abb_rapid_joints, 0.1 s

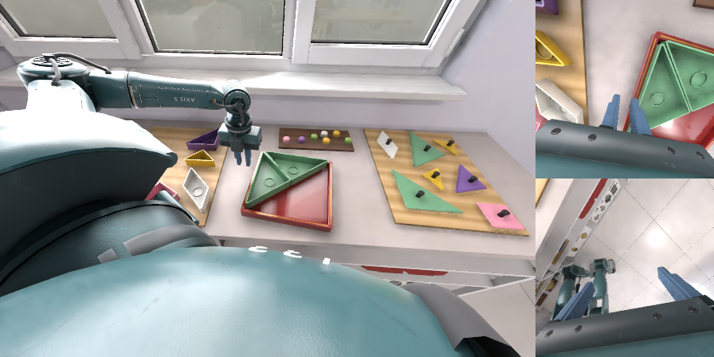R joints 47 91 -17 125 -71 114 -142, 287 -385 310, 0 0 -100, 0 -100 0, 110. L joints 84 81 -98 114 -97 78 -117, 373 387 91, 0 0 -100, 49 -87 0, 18. Torso joints 341. Base. Head 40 50. Camera 88 50 525, 49 41 -77, 64 -77 0
T_ROB_R: MoveAbsJ [47.4,91.3,-17.3,125.0,-70.9,113.7,-141.7], vmax, fine, tool0;
T_ROB_R: g_MoveTo 110.0;
T_ROB_L: MoveAbsJ [83.7,80.7,-97.8,113.5,-96.7,77.7,-117.1], vmax, fine, tool0;
T_ROB_L: g_MoveTo 18.4;
Set_torso [341.3];
Set_base [0.0,0.0,0.0];
Set_head [40.0,50.0];

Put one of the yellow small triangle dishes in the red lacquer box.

T_ROB_R: MoveAbsJ [47.4,91.2,-17.3,125.0,-70.9,113.7,-141.6], vmax, fine, tool0;
T_ROB_L: MoveAbsJ [83.4,83.4,-97.1,111.7,-95.9,77.7,-113.2], vmax, fine, tool0;
Set_base [-0.3,0.1,0.0];
